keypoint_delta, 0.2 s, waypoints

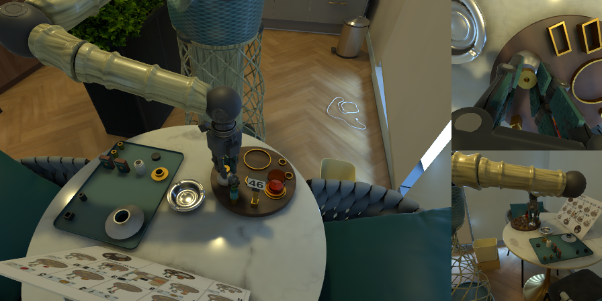R -16 598 501, 0 100 1, 83 -1 56, 21. Camera 1431, -2 72 69, 100 3 0

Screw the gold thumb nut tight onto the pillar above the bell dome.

R501503500505501503494501496
